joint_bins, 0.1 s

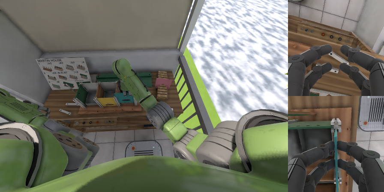R joints -36 8 66 35 125 142 -19, 483 92 221, -1 -1 -100, -100 0 1, 0, tips 18 -7 145, 18 7 146, -18 7 146, -18 -6 146. L joints 60 13 58 39 125 141 -11, 334 641 216, 0 0 -100, -24 97 0, 13, tips 19 14 146, 18 -15 146, -18 -14 146, -18 15 147. Torso joints 778. Base. Camera 100 0 829, 50 -3 -86, -5 -100 0

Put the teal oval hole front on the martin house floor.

128 128 119 132 134 120 134 0 128 128 128 128 128 128 128 128 128 128 128 128 128 128 128 128 128 128 128 27 128 128 128 128 128 128 128 128 128 128 128 128 128 128 128 128
